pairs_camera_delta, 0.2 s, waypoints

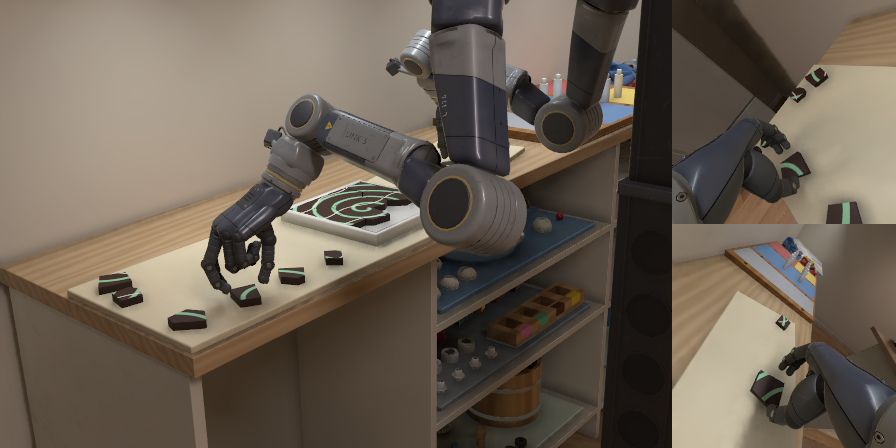R 243 -154 1806, 5 94 35, 72 -27 63, 53, tips 15 13 125, 24 81 126, 6 81 125, -10 40 66, -22 39 59. L -129 75 1247, 2 94 33, 91 -16 39, 42, tips 15 -18 124, 24 -75 125, 7 -75 125, -10 -40 66, -22 -39 59. Base. Camera 532, -4 -94 -34

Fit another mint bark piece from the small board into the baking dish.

R: position x=+2 y=+10 z=+5 rotation rx=+0.3 ry=+0.4 rz=-0.3 grip=-1 thumb thumb_x=+0 thumb_y=+0 thumb_z=+0 index index_x=+0 index_y=+0 index_z=+0 middle middle_x=+0 middle_y=+0 middle_z=+0 ring ring_x=+0 ring_y=+0 ring_z=+0 little little_x=+0 little_y=+0 little_z=+0 | L: position x=+0 y=+0 z=+0 grip=-1 thumb thumb_x=+0 thumb_y=+0 thumb_z=+0 index index_x=+0 index_y=+0 index_z=+0 middle middle_x=+0 middle_y=+0 middle_z=+0 ring ring_x=+0 ring_y=+0 ring_z=+0 little little_x=+0 little_y=+0 little_z=+0 | base forward=+0 left=+0 turn_left=+0.0
